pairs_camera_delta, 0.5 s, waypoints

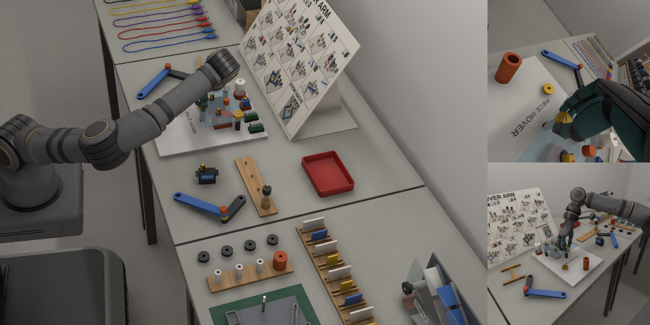R -108 -148 1655, -3 70 71, -41 -66 63, 18, tips 13 22 105, 18 52 106, 4 54 106. Camera 1134, 4 -71 -71

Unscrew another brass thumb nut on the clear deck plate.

position x=+0 y=+1 z=+0 grip=+15 thumb thumb_x=+0 thumb_y=-9 thumb_z=+0 index index_x=+0 index_y=+13 index_z=-1 middle middle_x=+0 middle_y=+9 middle_z=-1
